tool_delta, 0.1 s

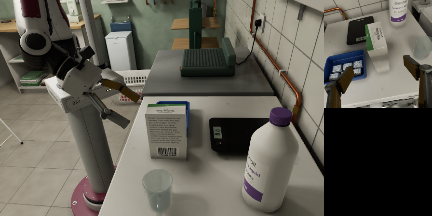R -111 334 535, 77 63 -10, -13 0 -99, 115. Camera 1338, -4 53 85, 100 7 0

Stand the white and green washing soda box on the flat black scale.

R508500521
